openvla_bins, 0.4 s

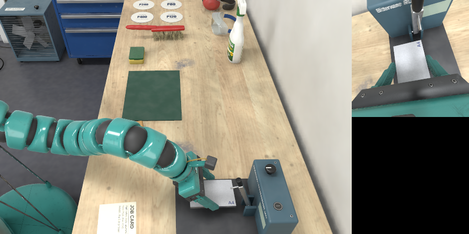R 95 199 813, 61 54 58, 3 71 -70, 79. Camera 796, 0 -70 -71

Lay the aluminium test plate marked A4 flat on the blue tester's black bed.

132 156 129 128 128 128 161
